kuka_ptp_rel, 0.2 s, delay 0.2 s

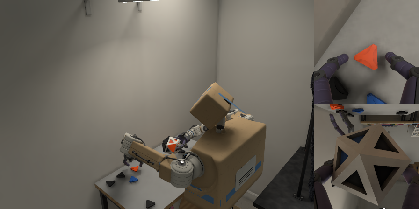R joints 67 51 -94 89 1 45 -24, 442 -117 144, 10 99 -8, -99 10 3, 87, tips 0 -50 145, 0 53 146. L joints 100 8 -128 59 -32 20 -167, 584 94 42, 29 -36 -89, -80 -60 -2, 66, tips 0 42 146, 0 -41 147. Torso joints 467. Base. Camera -529 935 1020, 67 -64 -38, -71 -70 -5

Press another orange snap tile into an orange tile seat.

R: GRIP(72.0)
L: PTP_REL {A1 -1.39, A2 -0.47, A3 -0.68, A4 -1.09, A5 0.75, A6 -0.57, A7 -0.54}
L: GRIP(55.4)
L: SET_thumb({thumb_x 0.0, thumb_y -2.6, thumb_z 0.0})
L: SET_index({index_x 0.0, index_y 2.7, index_z 0.0})
